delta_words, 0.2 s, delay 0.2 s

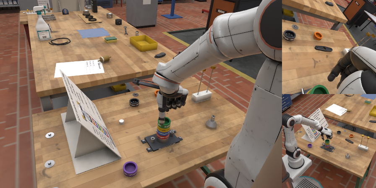R 120 563 709, 0 100 0, 35 0 94, 43, tips 21 22 177, 21 111 178, 9 62 105, -14 57 94, -31 55 84. Base. Camera 725, 2 55 84, 100 -3 0

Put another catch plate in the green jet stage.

R right 0 open 47t500468500i500536499m500500499r500500500l500500500
